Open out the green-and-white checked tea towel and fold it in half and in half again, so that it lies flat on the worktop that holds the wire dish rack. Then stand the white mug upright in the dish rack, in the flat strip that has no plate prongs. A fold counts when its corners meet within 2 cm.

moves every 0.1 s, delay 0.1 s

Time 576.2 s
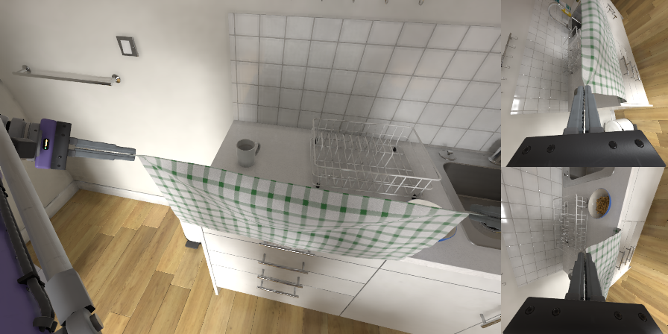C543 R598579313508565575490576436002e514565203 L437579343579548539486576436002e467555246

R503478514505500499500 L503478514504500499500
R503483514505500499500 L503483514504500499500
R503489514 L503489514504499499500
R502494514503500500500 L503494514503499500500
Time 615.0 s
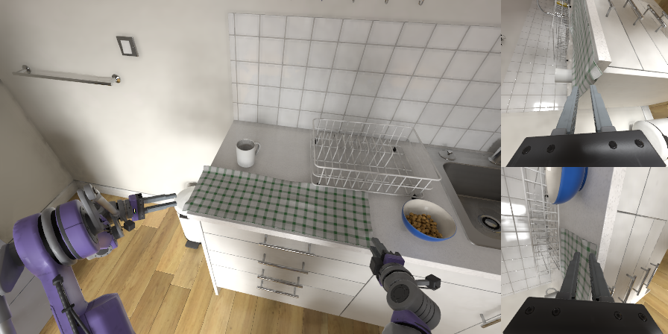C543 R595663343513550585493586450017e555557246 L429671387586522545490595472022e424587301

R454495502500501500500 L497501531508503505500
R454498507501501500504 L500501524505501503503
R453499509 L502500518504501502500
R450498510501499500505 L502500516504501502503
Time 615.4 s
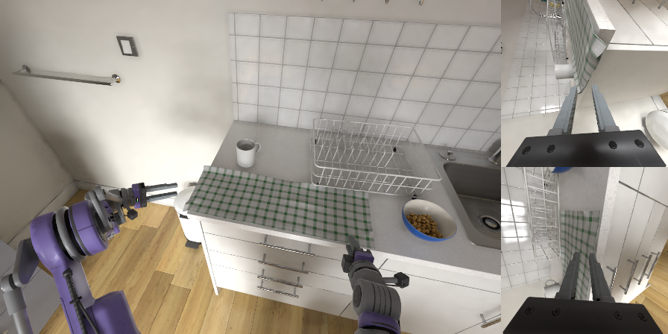C543 R578662343515551585493586450018e549555238 L427671398587523544483597481028e424592306

R449498511502499500500 L502499514503501502500
R449498513502500501503 L502499513503501502503
R449499513501500501500 L503499514503501502500
R448500512501500500500 L503500513504501502503
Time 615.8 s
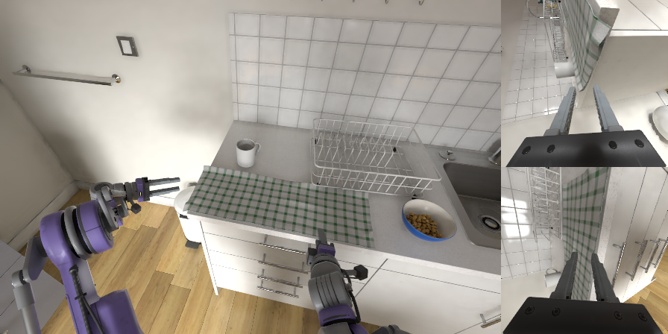C543 R553661348515549586493587452026e547556240 L428671405587524543480597487034e424595308

R449500511503500499500 L503501513504501502500
R450500510505499499504 L503501513504501502503
R449501510507499499500 L504501514504501502500
R449502511507500499503 L504500515504502502504
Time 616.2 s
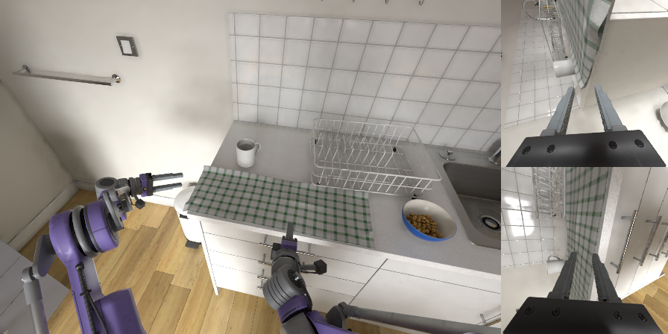C543 R531661352515544589495590457030e542558249 L430671411587524543476597493040e425598311

R450505512507500499500 L504500514504502502500
R451508512506500499500 L504500513504501502503
R450508511506499499500 L505500512504501502500
R450506511507499499504 L505500512504501502500
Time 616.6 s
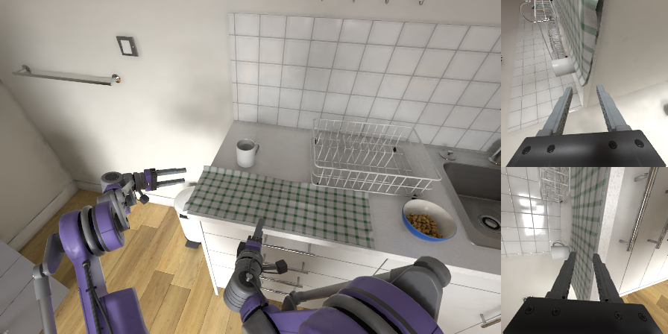C543 R509663357516534593496594466033e528564261 L431671418587525542473596500047e425601313

R451505512507500498500 L505500511503501502500
R451505512508500498500 L505500510503501502505
R450506511508500498500 L506500509503501501500
R449508510509500498504 L506501508502501501500
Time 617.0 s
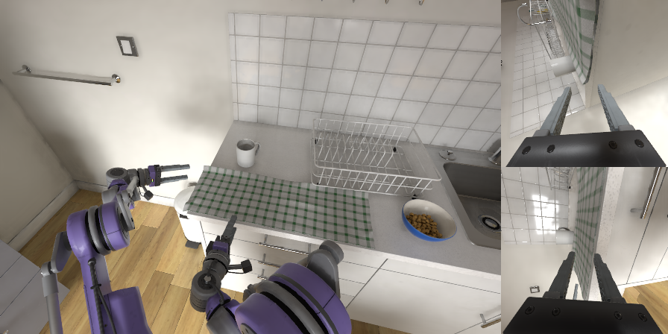C543 R487665361517522596499597477037e513574269 L433670422587525542470595505052e426604315

R449509510509500498500 L506502507502501501500
R451508511509499498500 L507502506502501501504
R453507511509499498500 L507501506502501501500
R455507510509500498500 L507501506502500501500
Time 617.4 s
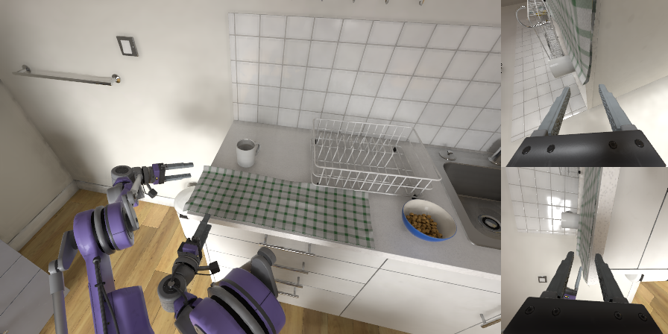C543 R468669365517511598501599489041e498587273 L436671425588525541469595508056e428606317

R460506510507500499500 L507502505502500501500
R465506511505500499506 L507502504
R471505510504500499500 L507502504
R476505508503499499500 L506502503
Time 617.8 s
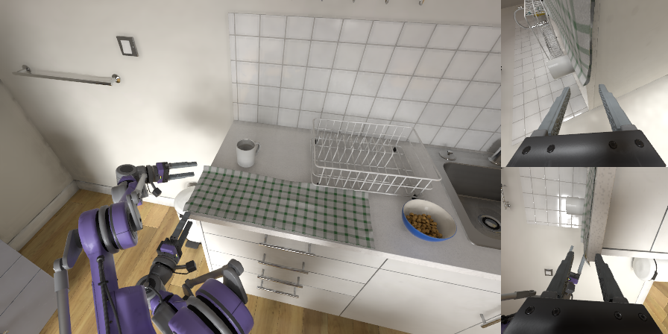C543 R449672369518499598503600500041e488601275 L439672428588525541468594510056e429607318

R483504505 L504501502
R489503503501500500497 L503501502
hold
hold
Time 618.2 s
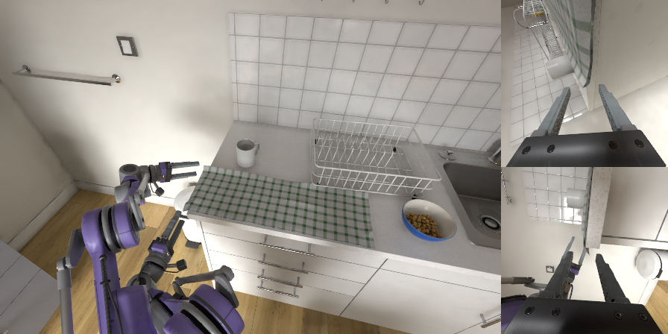C543 R442673371517496598504600503044e484607275 L441672429588525541468594510056e430608318

R500500500
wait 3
R501500504 L503500501
R502500508500500500503 L505501502500500500503
R504500513 L508503504
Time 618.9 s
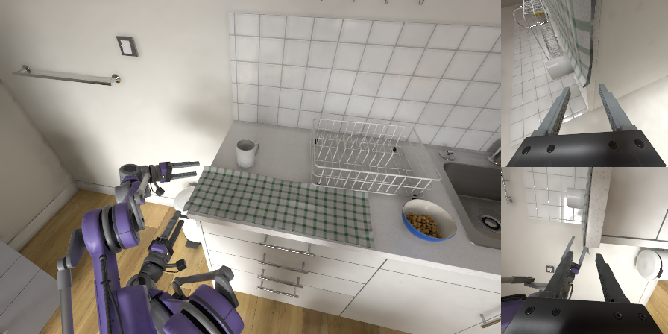C543 R442673372517496598504600503044e484608275 L441672429588525541468594510056e430608319

R505499516 L511503506500500500494
R505499518500499500496 L512503506
R504499518500499500495 L512503506500500500492
R505500518500500500500 L512503506
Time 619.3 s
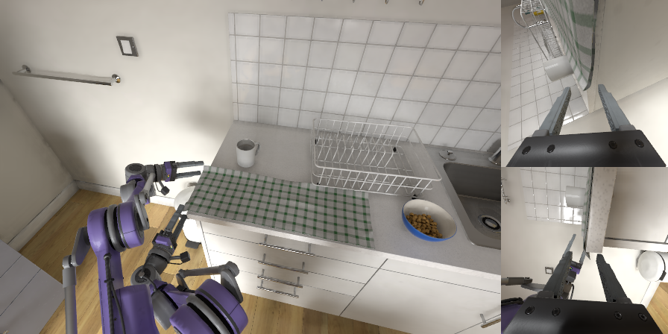C543 R444673378517496599504600503047e486609278 L445673431588525541468594510052e432609320

R505500517 L511503506
R504500514 L508503504
R502500509 L505502502
L502501501
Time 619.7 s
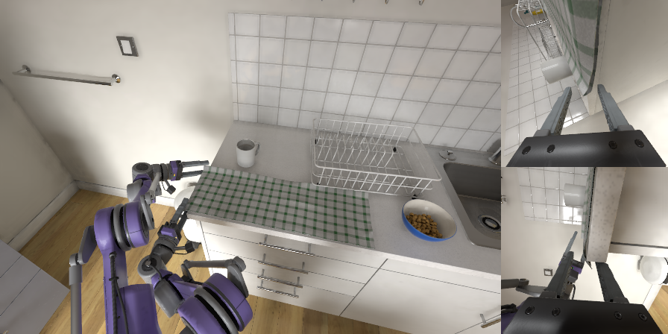C543 R445673385517496598504600503042e487610281 L450675433588525541468594510051e434610321

hold
R500500500
L500499500500500500483
hold
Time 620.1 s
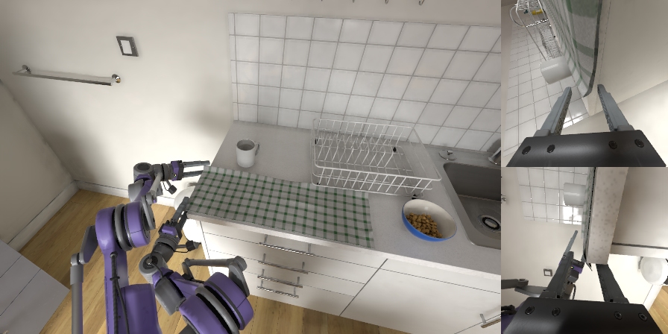C543 R446673386517496599504600503042e487611281 L450675434588525541468594510051e434611321

hold
hold
hold
hold
L500500500500500500486
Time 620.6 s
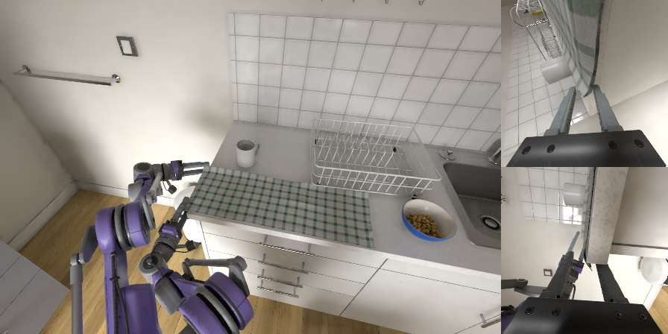C543 R446673386517496599504600503042e487611281 L450675434588525541468594510034e434610321

hold
hold
hold
L500500500500500500490
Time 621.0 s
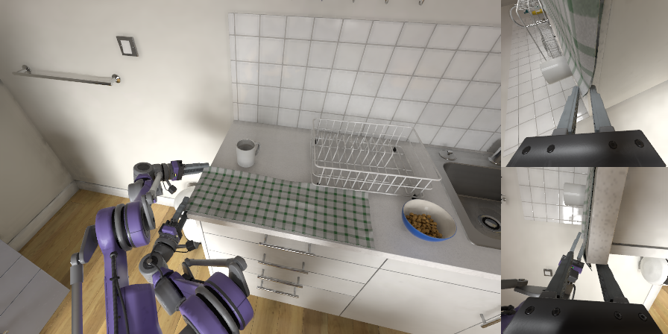C543 R446673386517496599504600503042e487611281 L450675434588525541468594510020e434610321

hold
hold
hold
L500500500500500500495
L500500500500500500495
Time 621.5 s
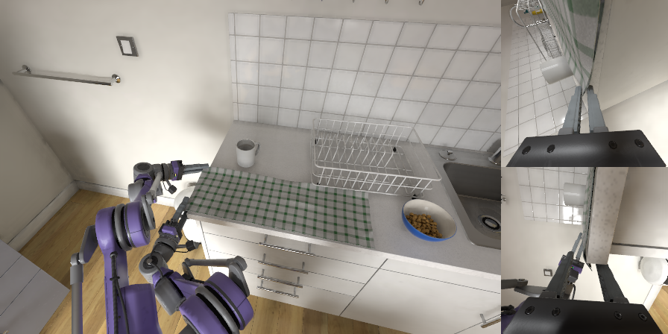C543 R446673386517496599504600503042e487611281 L450675434588525541468594510010e434610321

L500501500
hold
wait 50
R500500500500500500460
R500500500500500500460
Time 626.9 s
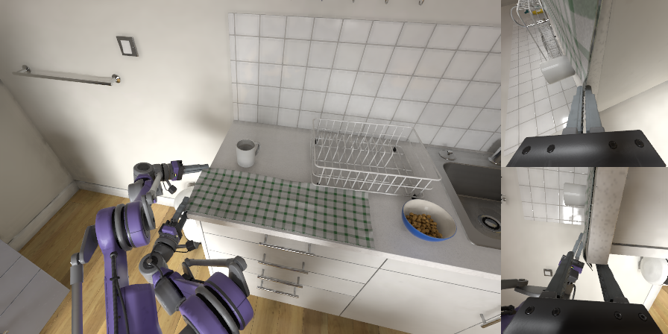C543 R446673386517496599504600503042e487611281 L451675434588525541468594510003e434611321

R500500500500500500460
R500500500500500500472
hold
hold
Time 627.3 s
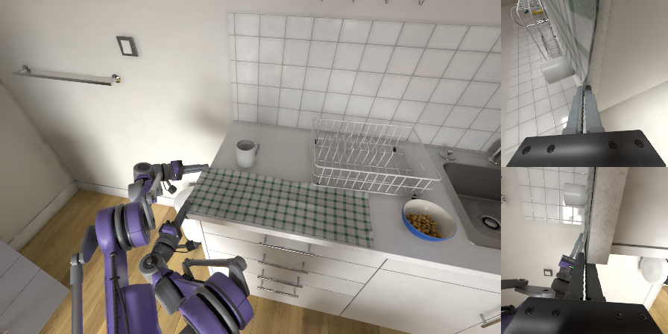C543 R446673386517496599504600503003e487611281 L451675434588525541468594510003e434611321

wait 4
R499497500501499502500 L499498501500500502500
R498494500502499504500 L498495501501500503500
R498491501502498506500 L497491501501500504500
R497489502503497508500 L496489501501500504500
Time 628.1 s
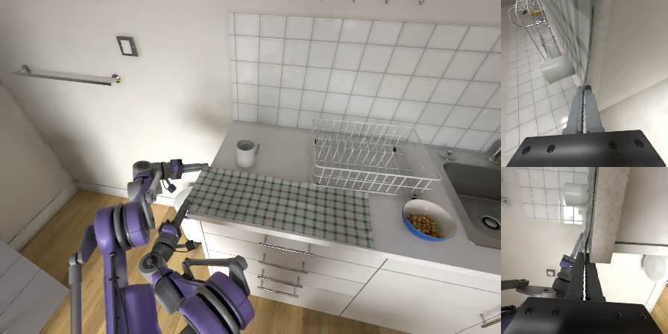C543 R445671386516495599500600505003e488610281 L450673434587527541466593511003e434609321

R496486502503497510500 L496487501501500505500
R496485502503497511500 L496486500501500506500
R496485501503496511500 L496485500501500506500
R497485501503495510500 L496486500501500505500
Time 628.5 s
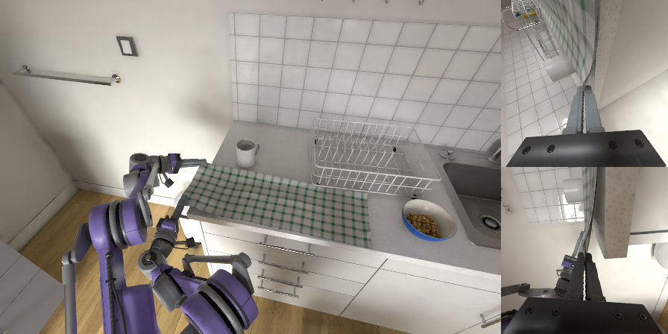C543 R444666387512493599485598509003e489606281 L448667434585533542458590512003e435604319

R497485501503494510500 L496486501501500505500
R497486501503493509500 L496486501502500506500
R497487501502492509500 L496484501502499506500
R496486501502492509500 L495484500501499506500
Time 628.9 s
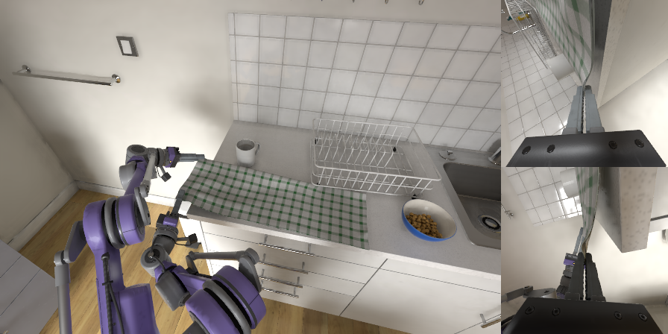C543 R443660388504491599470595510003e492601280 L447661435582539542451586514003e436599316

R495485500502492509500 L495484500501500506500
R495485500501492509500 L497484500502500506500
R496483501501492509500 L497484501502500506500
R497482501502493509500 L497483501501500506500
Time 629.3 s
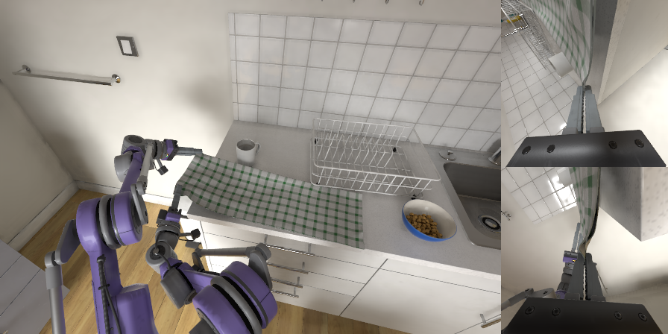C543 R441654388494489599456590507003e496595279 L446653435578545543444581516003e437593313

R497482501502493509500 L496483501501499505500
R496482501502492509500 L496482501501499504500
R496481501501492509500 L496481501501500504500
R496479501501493509500 L495480501501500503500
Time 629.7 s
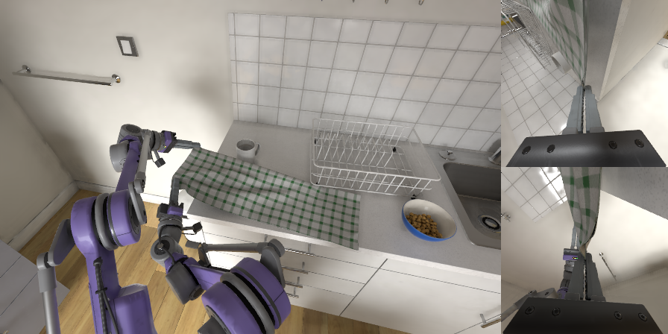C543 R440646389485485598444583504003e500590278 L444645435574551544438577516003e439589311

R496478501501494508500 L494478502501500503500
R496477501501494508500 L495478502501500503500
R497476501501493508500 L497477501
R497476500501493508500 L497476500501499502500
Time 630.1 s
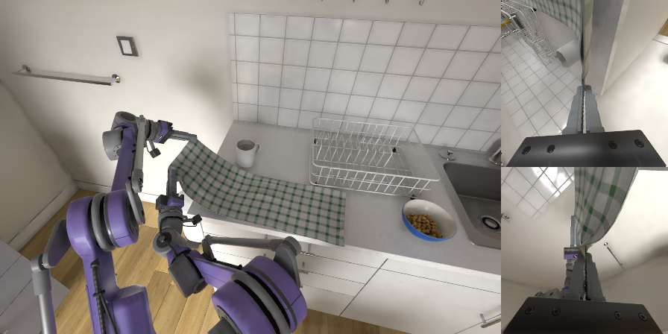C543 R438637390478482596434575499003e504584276 L442636436572553544435574517003e439587309

R497477500501493509500 L497476500501500502500
R498478499501493509500 L498477500501500502500
R499478500501494507500 L499479501
R500478500501495506500 L500479501
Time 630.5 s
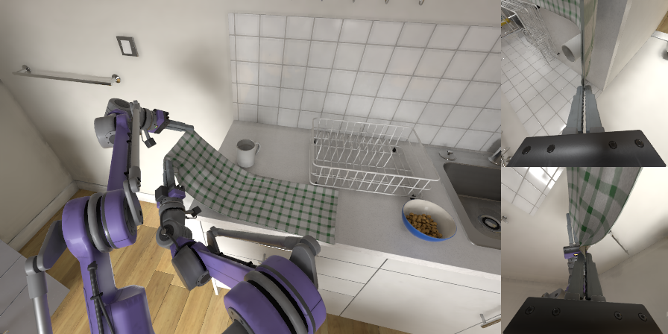C543 R437628390471478593426566492003e509580274 L441625435570555545433572518003e440585307

R499479500501496506500 L500479501
R499480500500496506500 L499479500500500499500
R499480500500496505500 L499479500
R499480499500497505500 L500479500500500498500
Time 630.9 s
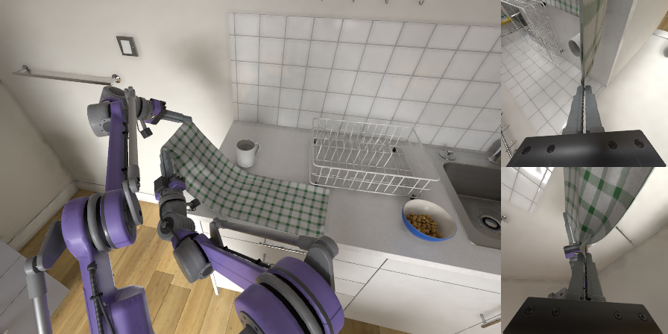C543 R437619391467476591421560488003e512576272 L441616436571555545433572518003e439585307

R499480499500497505500 L501480500
R500480499500496505500 L500480501500500498500
R501482500500496505500 L500481501
R501484499500497504500 L500484501500500499500
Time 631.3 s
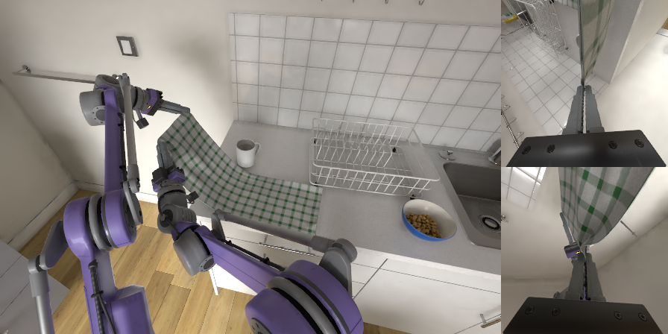C543 R437610391465474590417554483003e515573269 L441607436572553545435574518003e438587309

R500488499500498503500 L500489500500500499500
R500492499 L500493500
R500495500501499501500 L500496500
hold
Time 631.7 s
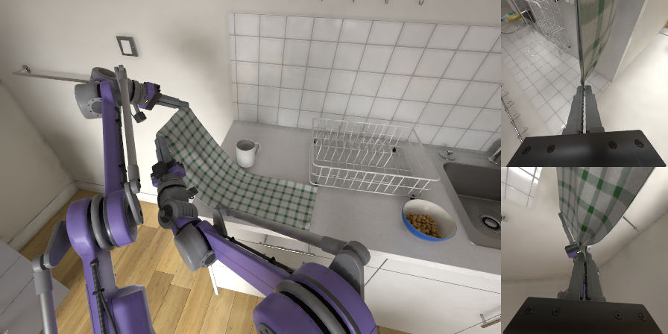C543 R437606391464473589416551481003e517571268 L441603436573552544436574518003e437589310

hold
hold
R500500499
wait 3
R500499500498500500500 L500499501499500498500
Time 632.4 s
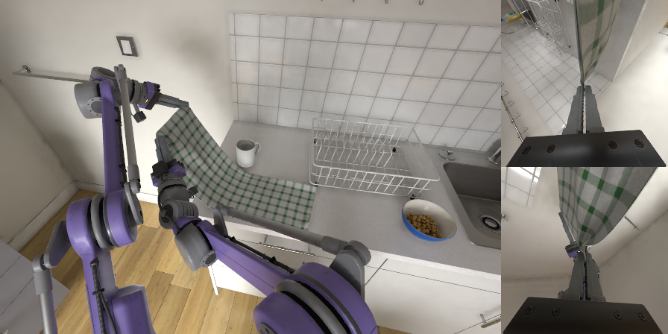C543 R437606391463472589416551481003e517571268 L441603436573552545436574518003e437589310

R500497500497500500500 L501498500499500496500
R500495499496500499500 L501497499499500494500
R501494498495500498500 L502495499498500492500
R502493499494500498500 L502493500498500491500
